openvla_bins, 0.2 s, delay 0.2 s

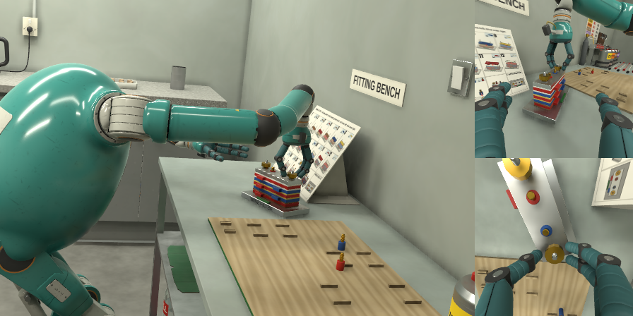R 167 43 1802, -11 96 24, 94 1 35, 35, tips 0 -27 146, 12 26 147, -12 26 147. L -16 -9 1931, 83 30 -47, -53 15 -83, 126, tips 0 75 145, 12 -74 147, -12 -74 147. Base. Camera 583, 11 -97 -24

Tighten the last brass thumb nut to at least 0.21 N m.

128 128 127 133 67 112 72 128 128 128 128 128 128 128 128 128 128 128 128 128 128 128 255 128 128 128 128 128 128 128 128 128 128 128 128
